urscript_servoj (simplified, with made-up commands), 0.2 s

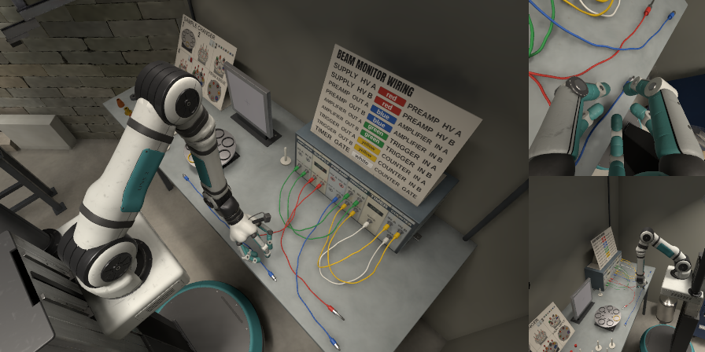R joints -11 48 134 92 -40 113, 384 -100 68, 7 -64 -77, -97 15 -21, 42, tips 0 -29 147, 28 -9 146, 17 24 147, -17 23 146, -28 -9 147. Torso joints 844. Base. Camera 186 -435 1064, 34 46 -82, 74 -67 -7
servoj([-0.1904, 0.8411, 2.3423, 1.6035, -0.6929, 1.9657])
rq_move(187)
set_thumb([0.000, -0.029, 0.147])
set_index([0.028, -0.009, 0.146])
set_middle([0.017, 0.024, 0.147])
set_ring([-0.017, 0.023, 0.146])
set_little([-0.028, -0.009, 0.147])
set_torso([0.844])
set_base([0.000, 0.000, 0.0000])

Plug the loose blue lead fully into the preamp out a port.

servoj([-0.2248, 0.9171, 2.2735, 1.7614, -0.7602, 1.9567])
set_ring([-0.018, 0.024, 0.146])
